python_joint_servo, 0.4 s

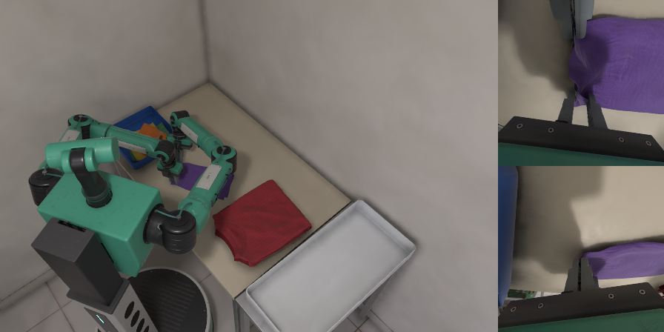R joints 77 2 -93 59 -79 97 50, 576 47 30, -45 -7 -89, 14 -99 0, 2. L joints 73 25 -95 109 -109 81 -98, 474 27 13, 0 -4 -100, -6 -100 4, 21. Torso joints 639. Base. Camera -449 -680 1543, 58 21 -79, 34 -94 0
right.servo_j([1.338, 0.028, -1.630, 1.032, -1.383, 1.698, 0.872])
right.gripper.move(0.002)
left.servo_j([1.279, 0.433, -1.662, 1.903, -1.894, 1.415, -1.706])
left.gripper.move(0.021)
torso.move(0.639)
base.move(0.000, 0.000, 0.000)

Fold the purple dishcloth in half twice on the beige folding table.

right.servo_j([1.338, 0.028, -1.630, 1.030, -1.383, 1.698, 0.870])
right.gripper.move(0.001)
left.servo_j([1.272, 0.423, -1.668, 1.890, -1.895, 1.417, -1.702])
left.gripper.move(0.016)
